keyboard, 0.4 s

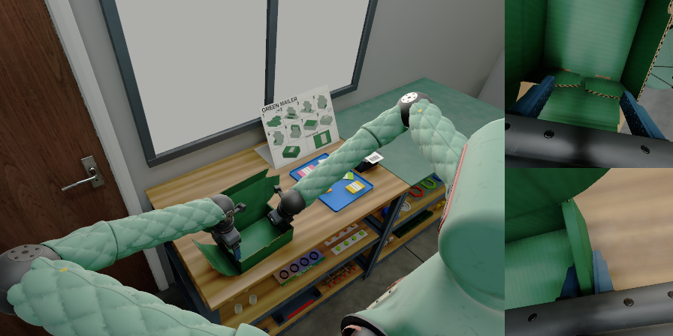R 86 999 808, -25 91 34, 80 0 59, 12. L -81 935 644, 9 100 4, 59 -2 -81, 90. Base. Camera 1022, 0 66 75, 100 0 0

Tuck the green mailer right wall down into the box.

R> a2 r9 s1 z4 L> x1
